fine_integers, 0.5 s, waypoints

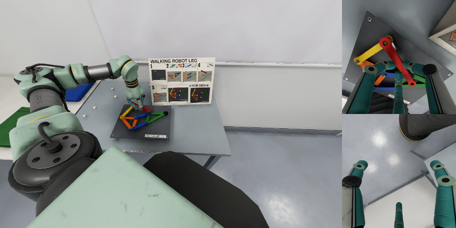R 384 -303 349, 0 0 -100, 56 83 0, 142, tips 0 -82 147, 71 41 147, -71 41 147. L 380 453 103, 0 0 -100, 100 7 0, 19, tips 0 19 147, 14 -9 146, -14 -9 146. Base. Head 33 50. Camera 90 43 582, 54 35 -76, 54 -84 0
38363,-30271,34930,9224,30023,34,14210,0,-8184,14667,7072,4082,14673,-7071,4081,14674,37978,45284,10314,-21384,-22982,-16,1869,0,1891,14664,1353,-932,14589,-1380,-940,14612,0,0,0,5725,8649

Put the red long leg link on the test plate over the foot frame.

38377,-30268,34925,9225,30029,60,14210,0,-8180,14669,7068,4079,14675,-7068,4079,14675,38030,45283,8772,-21291,-23068,-2,373,0,1452,14510,1130,-655,14413,-1106,-590,14466,7,-17,-2,5725,8649
